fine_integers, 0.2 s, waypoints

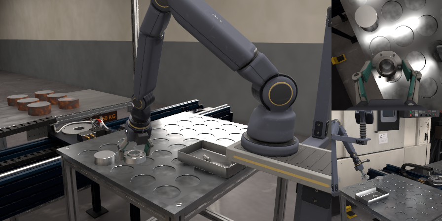R 522 85 78, 41 -16 -90, -38 -93 -1, 75. Camera -172 654 456, 67 -70 -25, -72 -69 -1
52172,8547,7838,29300,-5751,6773,7475

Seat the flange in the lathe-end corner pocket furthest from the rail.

46771,8616,7665,28856,-6809,6605,6519
